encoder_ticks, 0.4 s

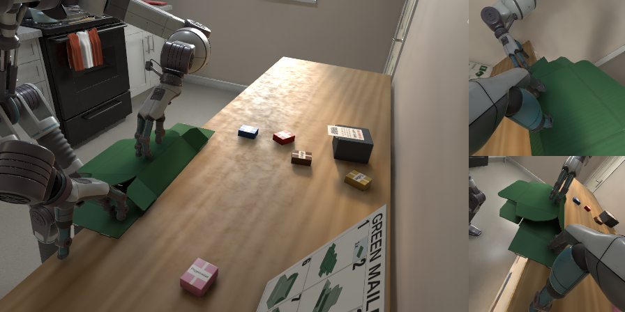R joints 55 63 -35 96 100 -76 -68, 624 -385 874, 1 -1 -100, 9 100 -1, 119, tips 21 -14 152, 30 129 154, 5 130 155. L joints 85 37 -75 114 78 -62 -18, 568 -45 917, 2 2 -100, -4 100 2, 64, tips 21 -45 153, 33 -131 153, 5 -129 154. Torso joints 477. Base. Camera 1086 -781 1416, -29 80 -52, 92 38 7
2672,2759,1648,3138,3186,1182,1275,119,21,-14,152,30,129,154,5,130,155,3020,2473,1196,3344,2940,1343,1847,64,21,-45,153,33,-131,153,5,-129,154,477,0,0,2048

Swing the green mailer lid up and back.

2683,2753,1636,3132,3166,1170,1281,108,22,-14,152,30,130,153,8,122,156,3028,2457,1180,3322,2929,1315,1862,64,21,-46,153,32,-131,153,2,-129,157,476,0,0,2048
